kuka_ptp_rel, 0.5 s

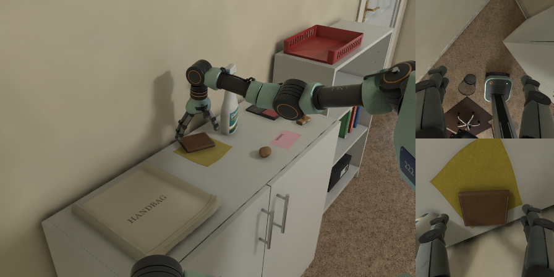R joints 50 44 43 24 -95 -52, 541 -656 63, 4 -8 -100, 94 34 1, 126, tips 0 -75 146, 12 74 147, -12 74 147. L joints 57 0 59 0 -116 90, 657 236 125, 0 0 -100, 0 -100 0, 126, tips 0 75 145, 12 -74 147, -12 -74 147. Torso joints 749. Camera 623 556 778, -8 -85 -52, -99 10 0

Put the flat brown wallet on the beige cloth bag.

R: PTP_REL {A1 2.77, A2 -2.17, A3 -10.17, A4 -3.48, A5 7.30, A6 -2.18}
